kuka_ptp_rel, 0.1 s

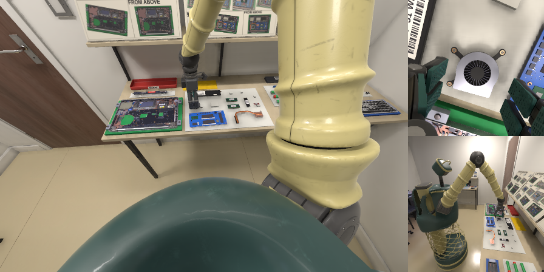R joints 146 9 3 113 -17 -34 -61, 685 -253 47, 1 0 -100, -95 31 -1, 80. Torso joints 506. Base. Head -27 54. Camera 116 -34 541, 53 -27 -81, -45 -89 0

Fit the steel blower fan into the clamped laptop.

PTP_REL {A1 -0.25, A2 0.02, A3 -0.04, A4 -0.04, A5 -0.05, A6 0.21, A7 -0.01}
